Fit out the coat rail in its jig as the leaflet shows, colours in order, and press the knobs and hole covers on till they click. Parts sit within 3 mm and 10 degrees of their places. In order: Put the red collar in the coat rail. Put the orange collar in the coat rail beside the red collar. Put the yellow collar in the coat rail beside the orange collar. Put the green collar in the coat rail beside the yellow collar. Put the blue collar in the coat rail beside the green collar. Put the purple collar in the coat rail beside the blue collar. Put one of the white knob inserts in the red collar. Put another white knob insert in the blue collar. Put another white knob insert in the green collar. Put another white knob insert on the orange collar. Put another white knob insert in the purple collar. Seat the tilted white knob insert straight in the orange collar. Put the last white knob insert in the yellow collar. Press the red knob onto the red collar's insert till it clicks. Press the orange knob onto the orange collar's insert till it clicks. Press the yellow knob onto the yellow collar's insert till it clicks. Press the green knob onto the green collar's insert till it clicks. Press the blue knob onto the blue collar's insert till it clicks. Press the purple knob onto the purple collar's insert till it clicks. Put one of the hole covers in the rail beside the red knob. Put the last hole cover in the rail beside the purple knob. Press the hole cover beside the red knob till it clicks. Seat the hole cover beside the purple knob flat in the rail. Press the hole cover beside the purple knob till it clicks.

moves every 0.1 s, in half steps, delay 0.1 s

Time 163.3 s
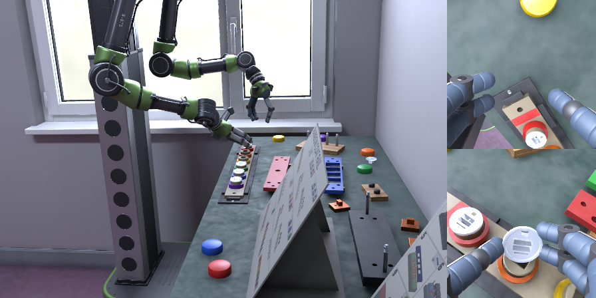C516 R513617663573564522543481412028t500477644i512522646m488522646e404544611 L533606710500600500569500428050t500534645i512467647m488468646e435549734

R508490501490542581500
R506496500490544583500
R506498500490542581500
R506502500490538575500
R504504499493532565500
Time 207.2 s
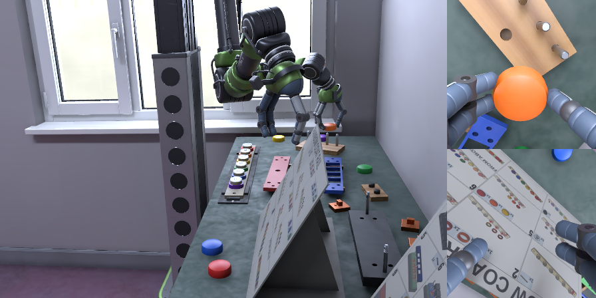C516 R521563489495600499444498583063t500459646i512539646m488540647e501548579 L594606670500600500598500522044t500531644i512471647m488470647e507551717

R371592419500532494500
R381614435498528493500
R393632449497526495500
R412648468497520497500
R429660485499518497500
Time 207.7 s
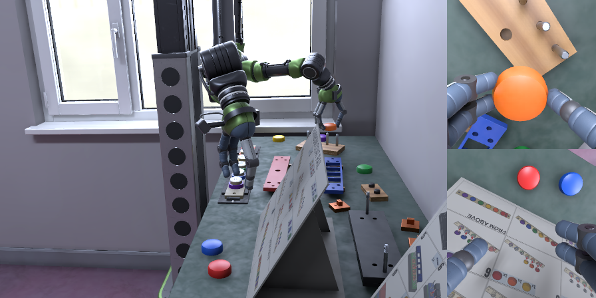C516 R497581473500600500463500593063t500459646i512539646m488540647e495547572 L594606670500600500598500522044t500531644i512471647m488470647e507551717

R448666504498514499500
R464666520497512501500
R478646527
R487618525
R494578519499502502500
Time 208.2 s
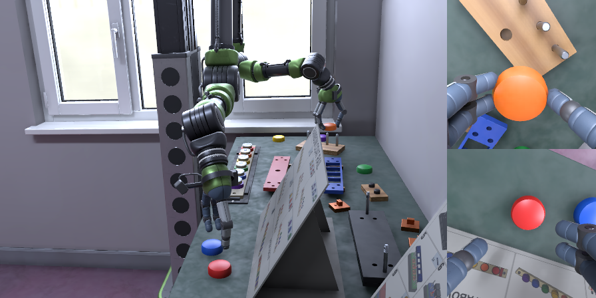C516 R486612472501600500472500596063t500459646i512539646m488540647e493547574 L594606670500600500598500522044t500531644i512471647m488470647e507551717

hold
hold
hold
R499500502
hold
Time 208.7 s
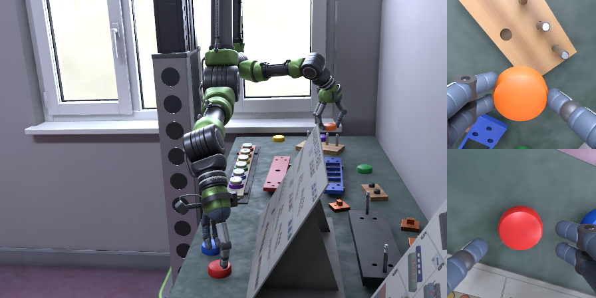C516 R485622474500600500473500596063t500459646i512539646m488540647e493547575 L594606670500600500598500522044t500531644i512471647m488470647e507551717

hold
R501508498
R501520496
R501532496
R501538498
R500536500
